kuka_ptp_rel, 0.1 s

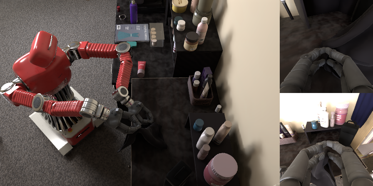R joints 132 -9 -52 18 -110 55 -98, 882 64 271, 75 50 -44, 56 -83 0, 0, tips 18 -4 146, 18 6 147, -18 8 146, -18 -9 145. L joints 124 36 -98 90 -134 68 -15, 826 220 30, 83 15 -54, 18 -98 0, 0, tips 19 3 148, 18 -6 149, -18 -9 147, -18 9 147. Torso joints 131. Camera 1248 -284 1300, -39 40 -83, 72 70 0

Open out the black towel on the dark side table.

; hold
